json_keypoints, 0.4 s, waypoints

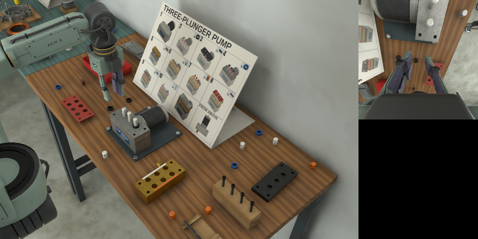R 584 350 109, 0 0 -100, -98 -19 0, 32. Base. Camera 258 -492 826, 41 60 -69, 82 -57 -1
{"arm": {"points": [583.3, 350.6, 229.5, 609.1, 354.8, 109.5, 558.5, 345.2, 109.4]}, "base": [0.0, 0.0, 0.000]}

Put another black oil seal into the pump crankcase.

{"arm": {"points": [584.9, 395.8, 191.7, 610.1, 401.7, 71.7, 559.9, 390.3, 71.7]}, "base": [-0.1, 0.2, 0.000]}
